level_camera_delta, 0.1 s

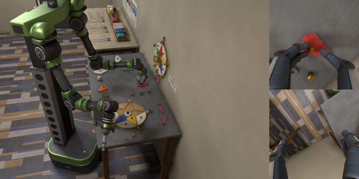R -124 1137 864, 0 100 0, 23 0 97, 126, tips 0 -75 146, 12 74 147, -12 74 147. L 118 1273 1632, 0 100 0, 83 0 56, 27, tips 0 22 145, 12 -21 146, -12 -22 147. Base. Camera 2110, 2 64 77, 100 -4 0

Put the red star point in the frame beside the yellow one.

R500500500t500500500i500500500m500500500 L500502501500500500501t500500500i500500500m500500500 B500500500
